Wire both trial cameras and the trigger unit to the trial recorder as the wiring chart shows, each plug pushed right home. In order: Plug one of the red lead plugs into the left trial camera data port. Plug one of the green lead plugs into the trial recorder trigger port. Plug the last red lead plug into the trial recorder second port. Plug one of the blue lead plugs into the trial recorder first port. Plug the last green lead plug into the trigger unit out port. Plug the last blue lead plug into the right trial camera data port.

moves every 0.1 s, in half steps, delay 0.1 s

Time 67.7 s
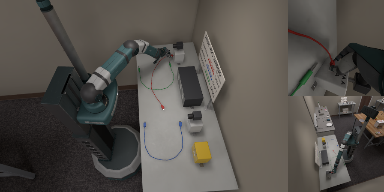C557 R535774535573568509488499599005t516532624i516558625m507545562e464675451

hold
hold
hold
hold
R507502500t504532485i506469484
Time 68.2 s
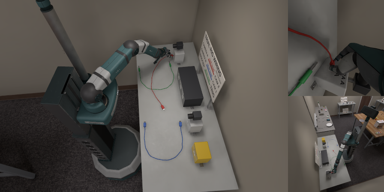C557 R535774535574567509488500599005t516532624i516558625m507545562e464675451

R508502501499498498500t504533485
R510502500498498497500
R510502500498498497500i506468483
R510502500498498497500
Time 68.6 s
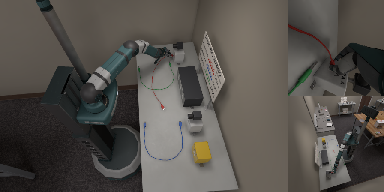C557 R536774535574566509487502599004t517532624i516558625m507545562e464675451

R511502502498498497500
hold
hold
hold
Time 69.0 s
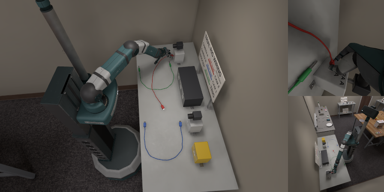C557 R536774535575565509485503599004t518532624i516558625m507545562e464676451

hold
Rt500532486
hold
R510502500
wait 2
R513502500499500498500
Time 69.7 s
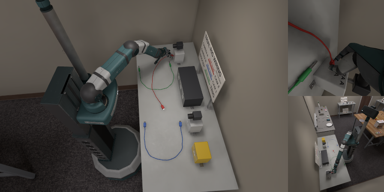C557 R536774535575565509485503599004t518532624i516558625m507545562e464676451

R516502501
R516502501498498497500
R516502501498498497500
R514502502498498497500
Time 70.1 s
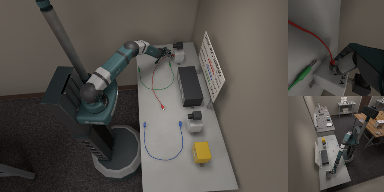C557 R537774535576564509484505599004t518532624i516558625m507545562e465676451

R516502501
R518502501499500496500
R518504501
R518504501t500532486
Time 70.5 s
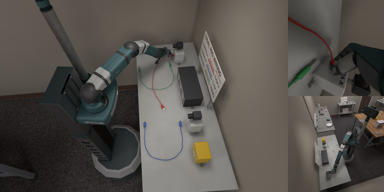C557 R538774535577563509483506598004t519533624i516558625m507545562e465677451

hold
hold
hold
hold
R518504501
hold
R521504502
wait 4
R518504501t499517494i503482493
R517504500500500500500t499500500i500499500
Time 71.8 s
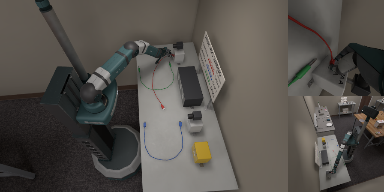C557 R538774535577563509483507598004t520533624i516558625m507545562e465677451

R516504501t500498500i500502500
R511506502t499495500i499503499
R503504498t497489500i499511499m500500502
R500504500t495477500i499523499m500497504
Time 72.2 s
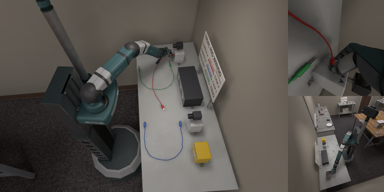C557 R539774535577563509484507598007t521531623i516562625m507545562e465678451

Rt493474500i499523499m500499506
R496498501t492476500i500511500m500500506
R479488498501498502500t491482500i500500501m499500506
R457476492505500506500t492487500m499500506
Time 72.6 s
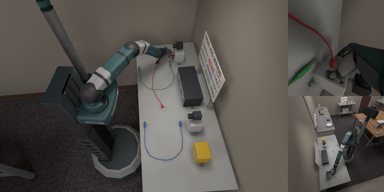C557 R538774535577563509484506598040t518508623i515584625m507544569e465677451

R437466472517514520500t496501500
R432462446532530536500t501510501
R450468430542542546500t503512501
R472480426545548551500
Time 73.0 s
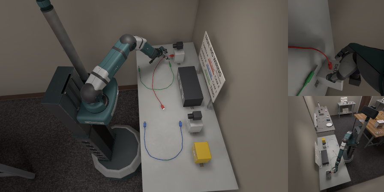C557 R526767528566574510497489599040t513507624i515581626m506544574e462663450

R492488432548552554500
R500488440549552553500
R507488450550550550500t500501500
R513488458550550550500
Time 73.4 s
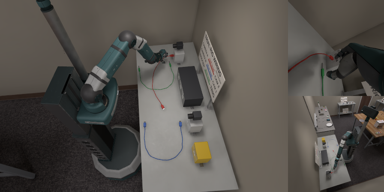C557 R523765516540589520540464584035t515512625i515580626m506544574e463653444

R521492465551550552500
R526492471553548551500
R531492477554548549500
R536492485556546548500
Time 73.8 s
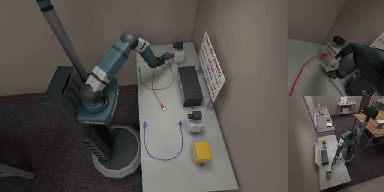C557 R526763510518589543578461549034t515513625i515580626m506544574e466651440

R545494494557546547500
R551496502556544545500
R552496506551538542500
R547498510543532535500
